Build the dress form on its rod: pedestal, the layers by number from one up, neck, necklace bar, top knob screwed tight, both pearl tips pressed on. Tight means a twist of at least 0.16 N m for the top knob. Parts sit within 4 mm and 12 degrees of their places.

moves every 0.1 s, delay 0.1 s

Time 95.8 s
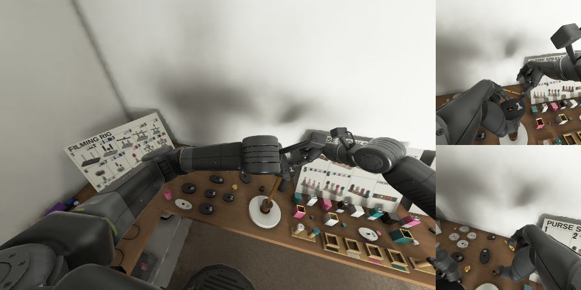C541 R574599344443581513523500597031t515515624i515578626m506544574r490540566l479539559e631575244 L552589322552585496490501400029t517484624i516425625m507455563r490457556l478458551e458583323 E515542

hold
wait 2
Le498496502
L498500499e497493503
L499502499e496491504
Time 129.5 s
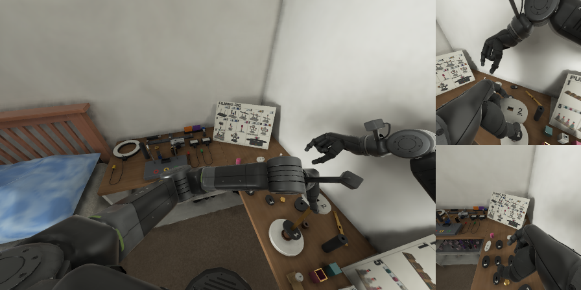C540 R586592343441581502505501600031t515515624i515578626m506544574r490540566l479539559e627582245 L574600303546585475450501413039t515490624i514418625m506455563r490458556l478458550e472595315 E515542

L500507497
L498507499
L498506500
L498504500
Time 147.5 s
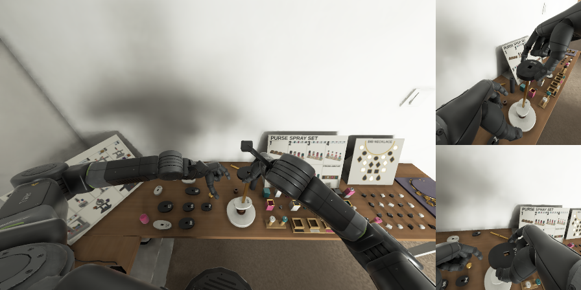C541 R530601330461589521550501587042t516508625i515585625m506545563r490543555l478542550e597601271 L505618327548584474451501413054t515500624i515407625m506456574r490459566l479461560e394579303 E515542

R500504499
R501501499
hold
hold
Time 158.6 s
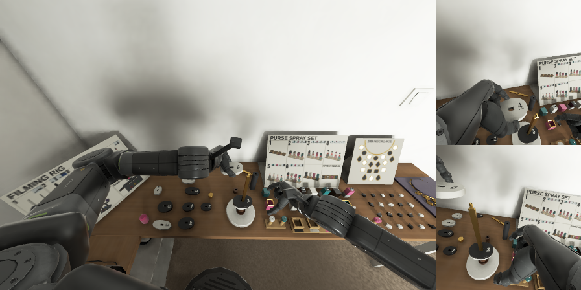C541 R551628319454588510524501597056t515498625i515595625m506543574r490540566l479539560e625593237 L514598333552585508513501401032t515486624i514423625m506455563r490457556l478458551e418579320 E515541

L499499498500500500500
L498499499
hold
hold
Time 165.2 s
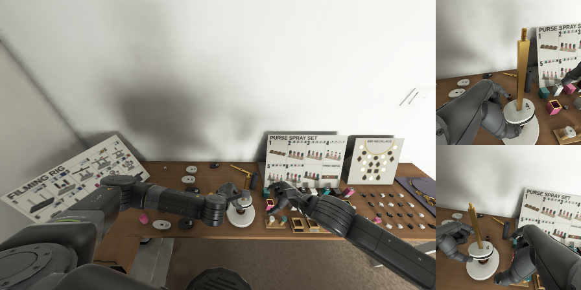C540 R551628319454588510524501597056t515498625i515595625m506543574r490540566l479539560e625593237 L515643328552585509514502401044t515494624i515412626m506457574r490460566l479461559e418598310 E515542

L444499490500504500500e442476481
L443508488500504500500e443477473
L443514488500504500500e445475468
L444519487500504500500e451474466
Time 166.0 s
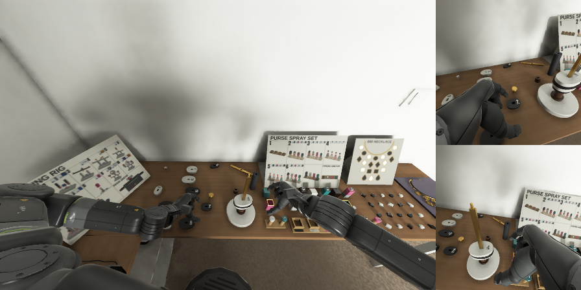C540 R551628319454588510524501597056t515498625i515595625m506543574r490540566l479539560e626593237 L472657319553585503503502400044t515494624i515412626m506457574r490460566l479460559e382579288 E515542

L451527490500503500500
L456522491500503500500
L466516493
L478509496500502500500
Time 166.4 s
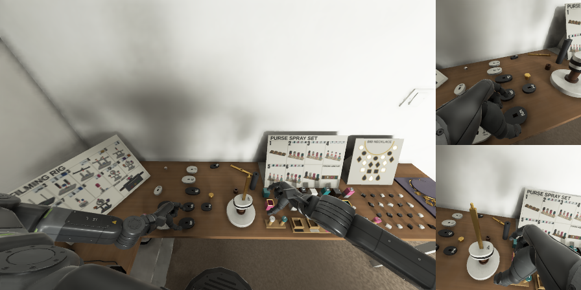C540 R551628319454588510524501597056t515498625i515595625m506543574r490540566l479539560e626593237 L457665316553585501500502400044t515494624i515412626m506457574r490460566l479460559e376573280 E515542

L490504498
hold
hold
hold
hold
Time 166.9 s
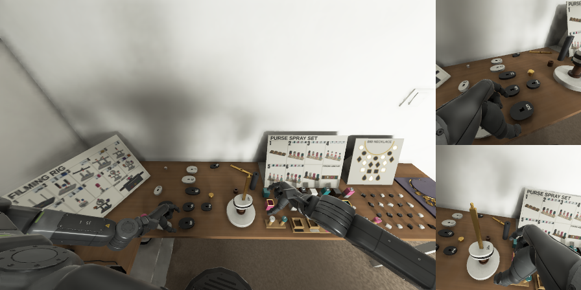C540 R551628319454588510524501597056t515498625i515595625m506543574r490540566l479539560e626593237 L455667315553585501499502400044t515494624i515412626m506457574r490460566l479460559e376572279 E515542

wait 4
L502499501
hold
hold
hold
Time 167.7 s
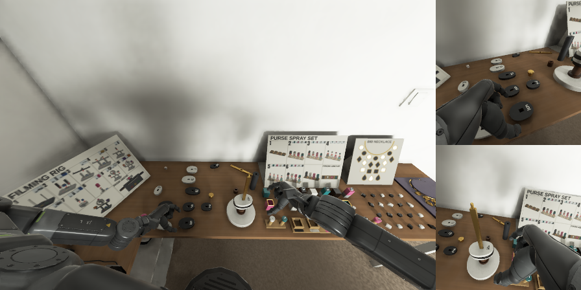C540 R551628319454588510524501597056t515498625i515595625m506543574r490540566l479539560e626593237 L455667316553585501499502400044t515494624i515412626m506457574r490460566l479460559e376572280 E515542

L509505502t500495500i500503500
L518512503
L522519504500501500500i500503500
L518522504t500499500i500501500
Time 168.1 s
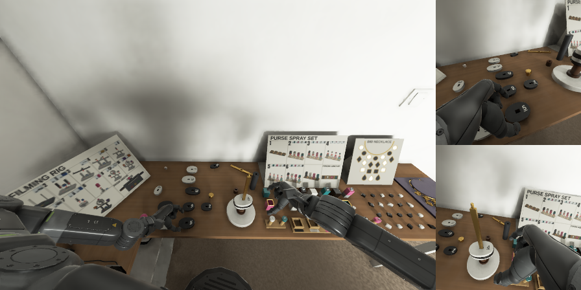C540 R551628319454588510524501597056t515498625i515595625m506543574r490540566l479539560e626593237 L461672317553585500498501400038t515489624i515415626m506457574r490460566l479460559e379579282 E515542

L512522502t500493500i501508500m500500499r500500499l500500499
L505518500t499500500i500501500m500500501r500500501l500500501
L501510499t500492499i500508499m500500499r500500499l500500499
L500503500t500503500i500498500m500500501r500500501l500500501
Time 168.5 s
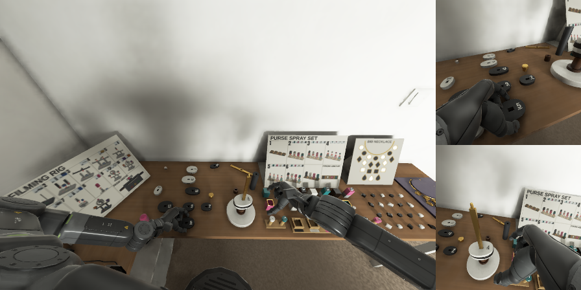C540 R551628319454588510524501597056t515498625i515595625m506543574r490540566l479539560e626593237 L463678317553585500498501400033t515486624i515420626m506457574r490460566l479461559e382585283 E515542

L500501500t500503500
Lt499505500i500495500
Lt499505500
Lt499495500i499504500
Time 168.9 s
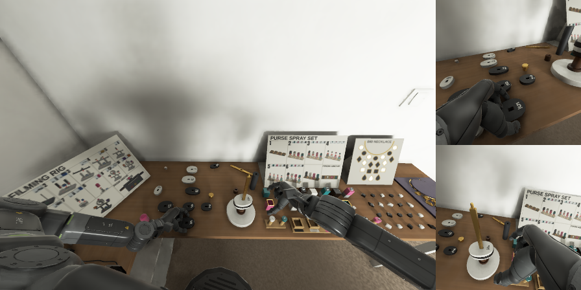C540 R551628319454588510524501597056t515498625i515595625m506543574r490540566l479539560e626593237 L463678317553585500498502400036t516488624i515418625m506457575r490460566l479461560e382585283 E515542

hold
hold
Lt499496500i500505500
Lt499496500i500505500
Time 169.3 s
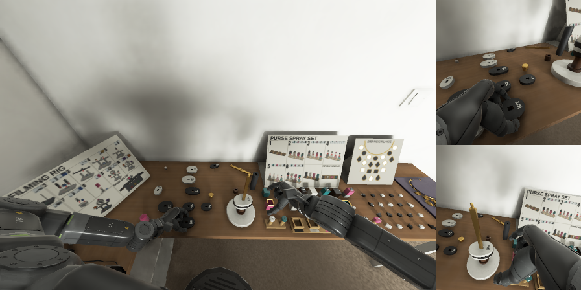C540 R551628319454588510524501597056t515498625i515595625m506543574r490540566l479539560e626593237 L463678317553585501498502400030t516484625i515422626m506457575r490460566l479461560e382585284 E515542

Li500505500
Li500505499m500500499r500500499
Lt500489498i501512498m500500497r500500497l500500498
L501493500t500481496i502519496e499495504
L504480501t500479496i502520496m500500497r500500497l501500497
L511463506500499500500t501479496i502521496m500500497r500500497
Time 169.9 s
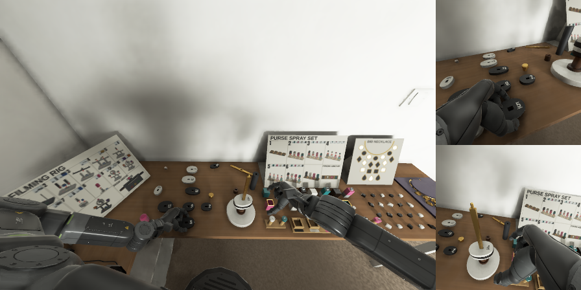C540 R551628319454588510524501597056t515498625i515595625m506543574r490540566l479539560e626593237 L464675317553585500498502400027t515482624i515424625m506457571r490460563l479461557e382583284 E515542

L519452508500498500500m500500497r500500497l501499498
L526447511500498500500t502479496m500500497r500500497l500500498
L531448512500498500500m500500497r500500497l500500498
L533451514500497500500e509494519
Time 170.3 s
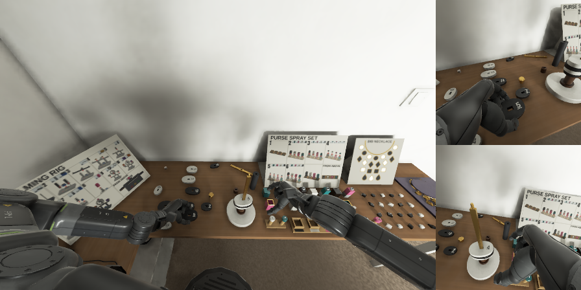C540 R551628319454588510524501597056t515498625i515595625m506543574r490540566l479539560e626593237 L473655321553585502501502400027t515482624i514424625m506457567r490460560l479460555e381577287 E515542

L536452513m500500497r500499497l500499498
L537452514500498500500
L537453514500497500500
L537453513500497500500m500499498r499499499l500499498
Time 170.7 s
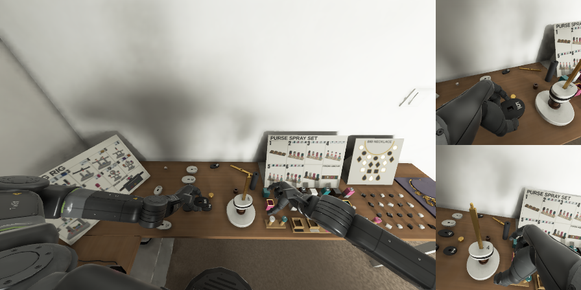C540 R551628319454588510524501597056t515498625i515595625m506543574r490540566l479539560e626593237 L487637327553585504505502400027t515482624i514424625m506457565r490459557l479459553e387578297 E515542

L538452512500497500500e531500535
L537452512500497500500e535495537
L536452510500497500500m500499499r500499499e537492536
L536451509500497500500e540489535
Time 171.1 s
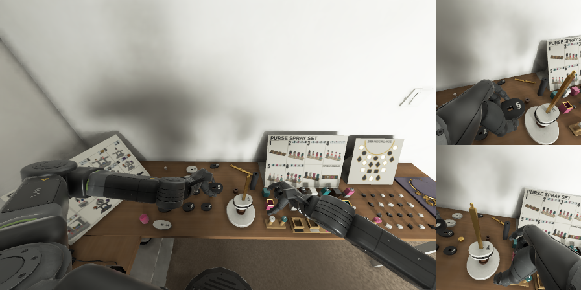C540 R551628319454588510524501597056t515498625i515595625m506543574r490540566l479539560e626593237 L500621331552585506509501400028t515482624i514424625m506455563r490458556l478458551e401576311 E515542

L537452507500497500500
L532456505
L522464503500498500500
L512475502
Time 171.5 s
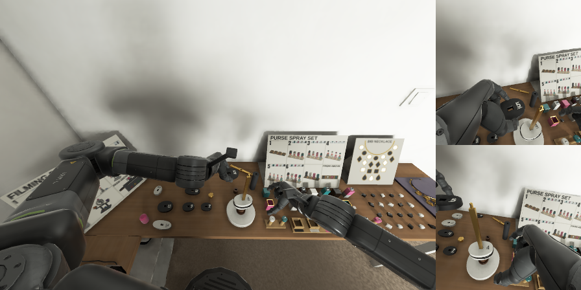C541 R551628319454588510524501597056t515498625i515595625m506543574r490540566l479539560e625593236 L514601334552585507512501401028t515482624i514424625m506455562r490458556l478458551e416571321 E515542

hold
L500496499
hold
L499499499
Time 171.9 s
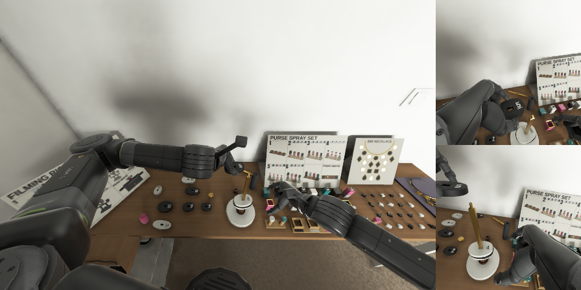C541 R551628319454588510524501597056t515498625i515595625m506543574r490540566l479539560e626593237 L515598334552585508513501401028t515482624i514424625m506455562r490458556l478458551e418570323 E515542

hold
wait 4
L498499499
hold
hold
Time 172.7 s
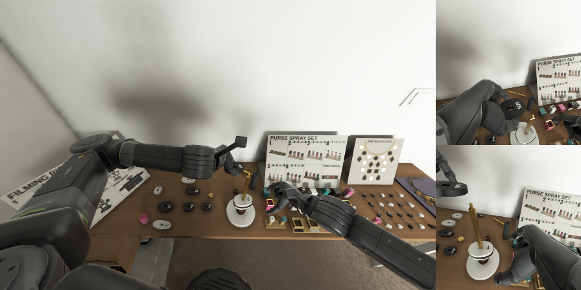C541 R551628319454588510524501597056t515498625i515595625m506543574r490540566l479539560e626593236 L515598334552585508513501401028t515482624i514424625m506455562r490458556l478458551e418570322 E515542

hold
L508498495
L518498492500501500500e522501508
L526499490501502500500e530501510
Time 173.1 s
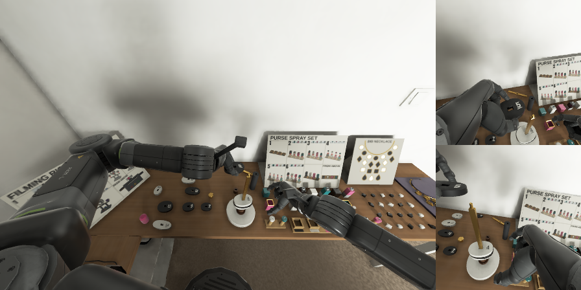C541 R551628319454588510524501597056t515498625i515595625m506543574r490540566l479539560e626593237 L517598333552585508513501401028t515482624i514424625m506455562r490458556l478458551e422571324 E515542

L528501490e530501510
L523502491500501500500
L515503493
L506505497
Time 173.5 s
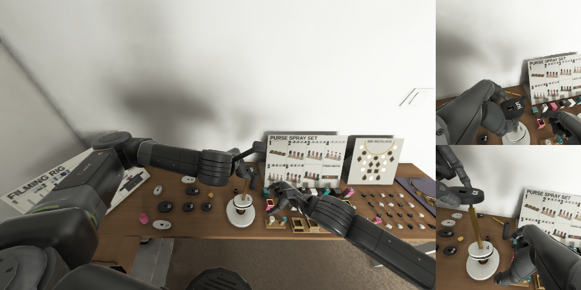C541 R551628319454588510524501597056t515498625i515595625m506543574r490540566l479539560e625593236 L527599330552585507511502401028t515482624i514424625m506455562r490458556l478458551e432571327 E515542

L501508498
L498509499500501499500
L498508499
hold
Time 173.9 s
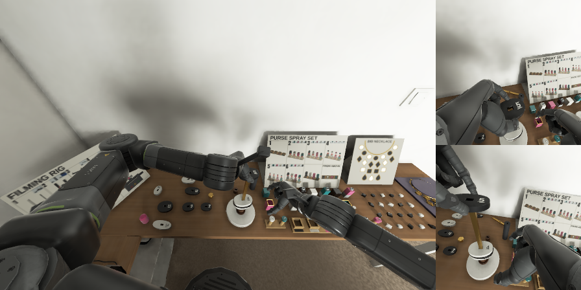C541 R551628319454588510524501597056t515498625i515595625m506543574r490540566l479539560e626593237 L528603329553585507510501401028t515482624i514424625m506455562r490458556l478458551e431574326 E515542

L499501499
hold
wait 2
L500499499
hold
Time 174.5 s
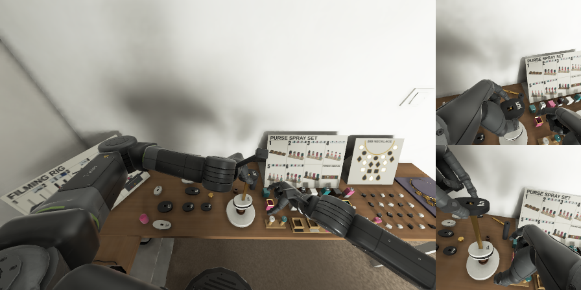C541 R551628319454588510524501597056t515498625i515595625m506543574r490540566l479539560e626593236 L528603329553585506510501401028t515482624i514424625m506455562r490458556l478458551e431574326 E515542

hold
L500500500
L500502500
L500504500
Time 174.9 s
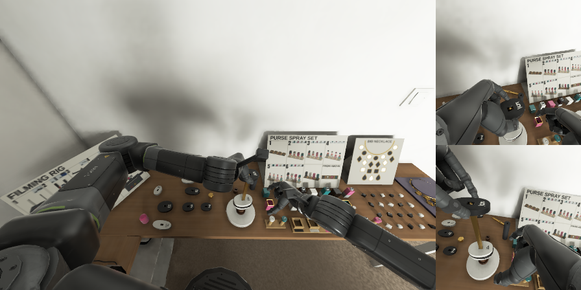C541 R551628319454588510524501597056t515498625i515595625m506543574r490540566l479539560e626593237 L528604330553585506510501400028t515482624i514424625m506455562r490457556l478458551e432575326 E515542

L499506499
L499510499
L499518499
L500528499e498513495
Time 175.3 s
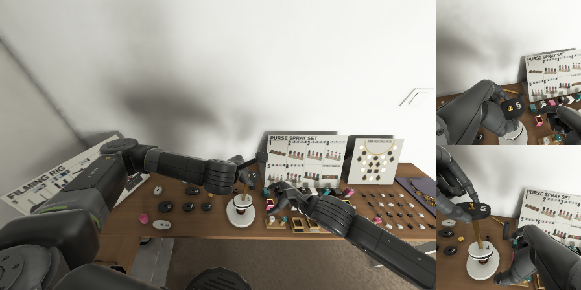C541 R551628319454588510524501597056t515498625i515595625m506543574r490540566l479539560e626593237 L528608329553585506510501400028t515482624i514424625m506455562r490458556l478458551e431577325 E515542

L500539499e498517493
L500548499e497521491
L500553499t503479496r500499500
L500553498
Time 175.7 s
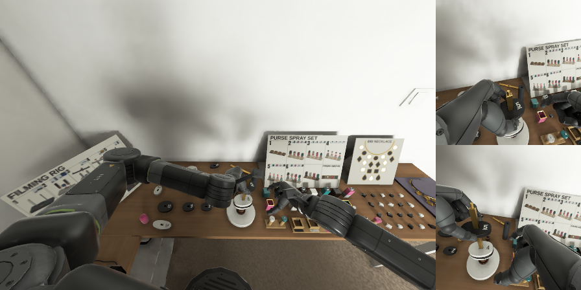C540 R551628319454588510524501597056t515498625i515595625m506543574r490540566l479539560e626593237 L528626330553585506510501401028t515482624i514424625m506455562r490457556l478458551e430585321 E515542

L500548497e501524488
L501542498e502519490
L500531499e502513493
L500519499e501508495
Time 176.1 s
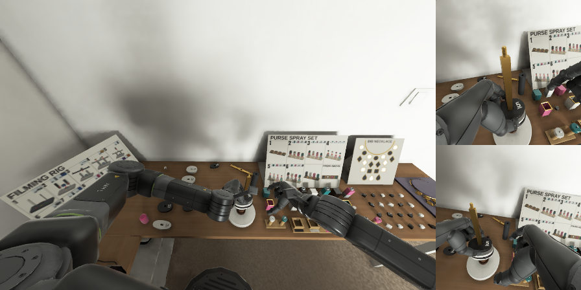C541 R551628319454588510524501597056t515498625i515595625m506543574r490540566l479539560e626593236 L529644329553585506510501400028t515482624i514423625m506455562r490457556l478458551e430593317 E515541

L499509499
hold
hold
hold
R511505501500500498500t500504500i500495500 Lt500490498i501511498
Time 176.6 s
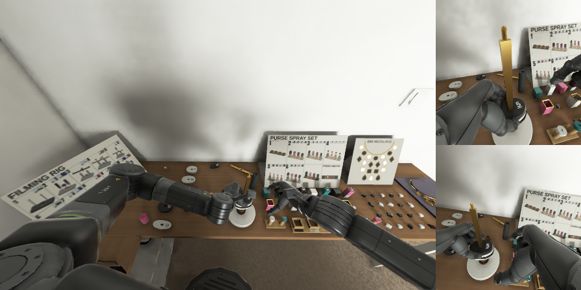C540 R551628319454588510524501597056t515498625i515595625m506543574r490540566l479539560e626593237 L529646329553584507510502400028t516482624i514424625m506455562r490457556l478458551e430594317 E515542

R523510503499500496500 L499500500t499500500i500500501
R537516504498501494500t500504500i500495500 Lt500501500i500499500
R544518504498501493500t500504500i500495500 L498499500t500501500i500499500
R550520504498501491500i500495500 L492492499t500502500i500499500
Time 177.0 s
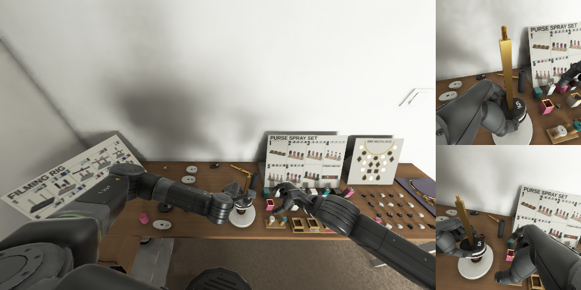C540 R561633320459591509524501597049t515503625i515590625m506543574r490540566l479539560e629589232 L528646329553585506510501400030t516483624i514422626m506455562r490457556l478458551e429594317 E515542

R551521505498501491500t500504500i500495500 L483484498t500502500i500498500
R551521506498502491500t500503500i500495500 L470479497500501500500t499508500i500493500m500501504r500502503l500501503
R550521506498502491500t500503500i500495500e505489495 L462479497500504500500t499507500i500494500m500502507r500501503e459478496
R549521506498501491500t500503500i500495500 L461477499500509500500m500502507r500502506l501502506e453469494
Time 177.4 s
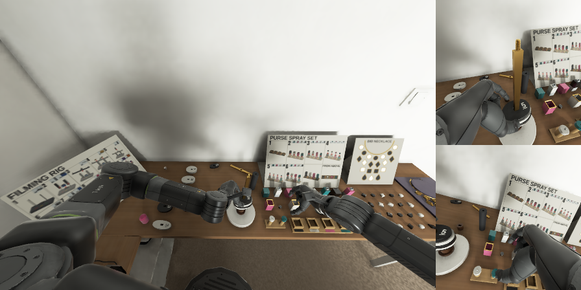C540 R582642323470595507526501597041t515507625i515583625m506543574r490540566l479539560e631584228 L520640328553585506509501400038t516489625i514417626m506456565r490458558l478459552e418589316 E515542

R550520506498501491500t500503500i500495500 L467473502500513500500i501500500m500500506r500501504e455464493
R550520507498501491500t500503500i500495500 L474469504500515499500m500500505l500500503e457463490
R550521507498502491500t500503500i500495500 L479469504500516499500r500500502l500500502e463464489
R549521508498501492500t500504500i500495500 L483474504500513499500r500500502l500500502
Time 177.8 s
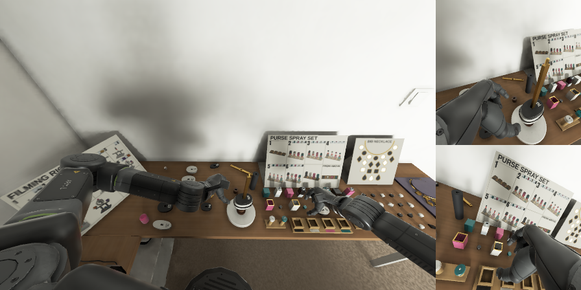C540 R603651325482598504527501596035t515510625i515577625m506543574r490540566l479539560e632582228 L508630329553584497491502400041t515492624i515415626m506457573r490459562l478460557e402575312 E515542

R548522507497501492500t500504500i500495500 L488481504500509500500r500500502
R547521507498501491500t500504500i500495500 L494489502r500500502
R545520505498502491500t500504500i500495500 L498496501500502500500
R536516503498501493500t500505500i500495500 Lr500501501
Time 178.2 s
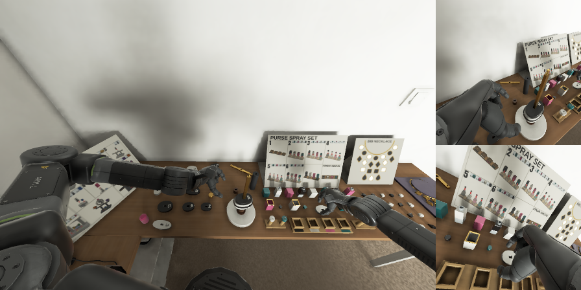C540 R623660328493600501529502596027t515515625i515571625m506543574r490540566l479539560e631584231 L504623330553584491481502402041t515492624i515415626m506457574r490459565l478461559e397569310 E515542

R525510502499501495500t500505500i500495500
R512505501t500505500i500495500 Lm500500501
Rt500505500i500495500
R499499499t500506500i500495500
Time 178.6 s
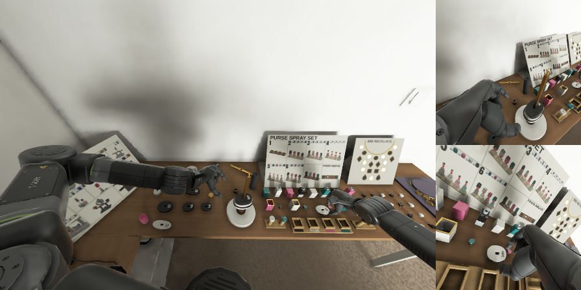C541 R632664329498600499530501595017t515522625i515564626m506543574r490540566l479539560e630585233 L504623331553584491480502402041t515492624i515415626m506457574r490460566l478461559e397569310 E515542

Rt500506500i501495500 L499499499
Rt500506500i501494500
Rt500506500i501494500
Rt500506500i500494500
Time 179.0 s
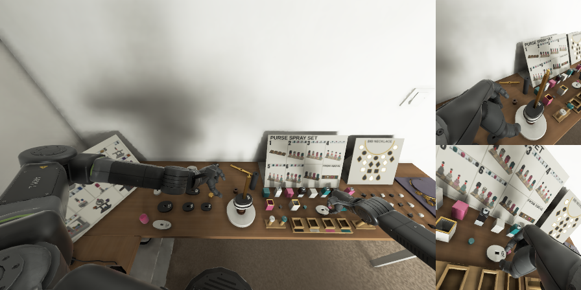C541 R632664329498600499530501595008t515528625i516558626m506543574r490540566l479539560e630585233 L504623331553584491480502402041t515492624i515415626m506457575r490460566l478461559e397569310 E515542

Rt499506500i500494500
Rt499506500
Rt500506500
Rt500506500
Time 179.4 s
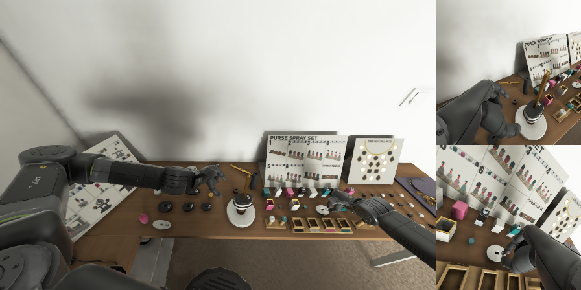C541 R632664329498600499530501595000t515535625i517552626m506543574r490540566l479539560e630585233 L504623331553584491480502402041t515492624i515415626m506457575r490460566l478461559e397569310 E515542

Rt500506500i500499500
Rt500504499i500497499
R499498500t501510497i502490497m500500498r500500499l500500499
Rt502516494i503484494m500500497r500500497l500500497
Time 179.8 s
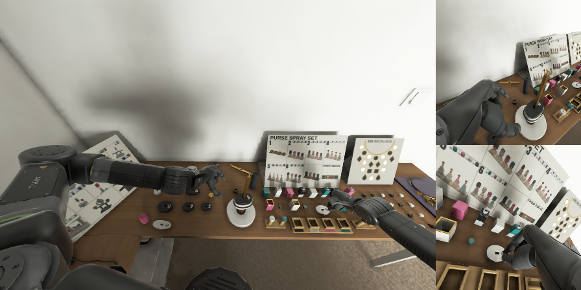C541 R632664329498600499530501595000t515539625i517550625m506543574r490540566l479539560e630585233 L504623331553584491480502402041t515492624i515415626m506457575r490460566l478461559e397569310 E515542

Rt501509497i501494498m500500497
Rt500503499i499501500
Rt500504499i499500500m500500501r500500501l501500500
Rt501507498i500497499r500500501
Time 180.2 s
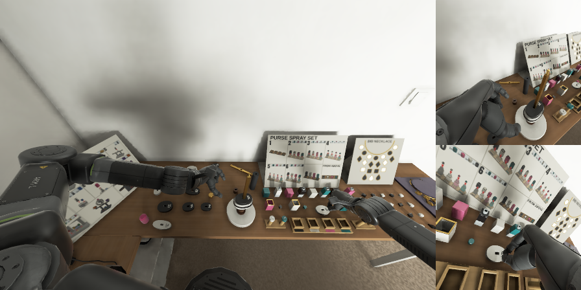C541 R632664329498600499530501595000t514539625i517550625m506543571r490540563l479539557e630585233 L504623331553584491480502402041t515492624i515415626m506457575r490460566l478461559e397569310 E515542

Rt501511497i501493498m500500501
Rt503523491i504480491m500500497r500501498l500501498
Rt503520492i504481492r500500497l500500498
Rt502513496i502489496m500500497r500500497l500500498
Rt503512496i502490496m500500497r500500497l500501498
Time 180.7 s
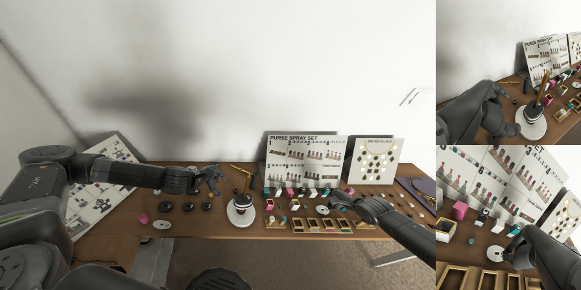C541 R632664329498600499530501595000t513541624i517550625m506543569r490541562l479540556e630585233 L504623331553584491480502402041t515492624i515415626m506457575r490460566l478461559e397569310 E515542

Rt502508498i501494498m500501498r500501498l500501499
Rt502502499i500501500m500500501r500501501l500500501
Rm500500504r500500504l500499503
Rm500500505r500499504l500499504
Rt501504499m500500504r500499503
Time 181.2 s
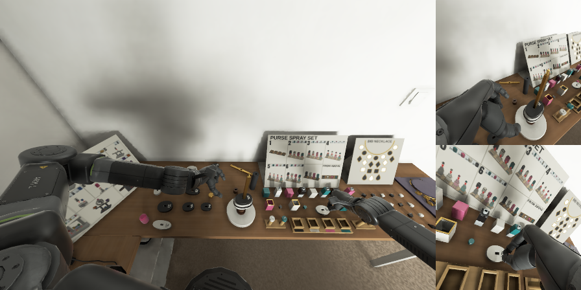C541 R632664329498600499530501595000t514539625i517550625m506544570r490541562l478540556e630585233 L504623331553584491480502402041t515492624i515415626m506457575r490460566l478461559e397569310 E515542

Rt501507498i500498499r500500502
hold
Rt501506499
Ri500499500
Rt502504499i500501500
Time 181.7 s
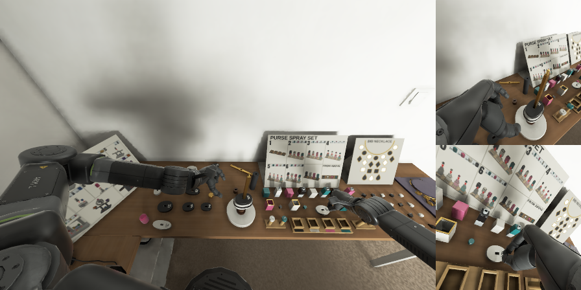C541 R632664329498600499530501595000t514539625i517549625m506544573r490541565l478539558e630585233 L504623331553584491480502402041t515492624i515415626m506457575r490460566l478461559e397569310 E515542

Ri500501500l501500501
Rt502509497i501495498l501500500
Rt501504499i500501500
hold
Rm500500501r500500501l500500501
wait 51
R499502501503502501500
R500507503507505502500
